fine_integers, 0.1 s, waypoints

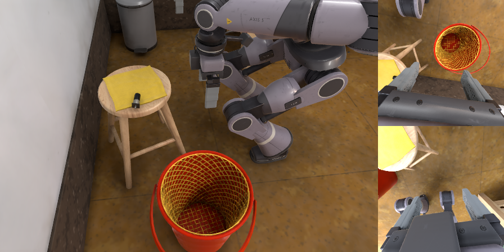R 367 -161 676, 1 0 -100, 0 -100 0, 94. L 339 365 695, 0 0 -100, 0 100 0, 94. Camera 448 881 1169, -8 -64 -76, -99 12 0
36740,-16054,67580,-31371,35,-82,9400,33861,36485,69533,-21,31411,-11,9400

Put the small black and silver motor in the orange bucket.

36303,-16528,67583,-31408,31,-12,9400,33859,36485,69530,-19,31411,4,9400
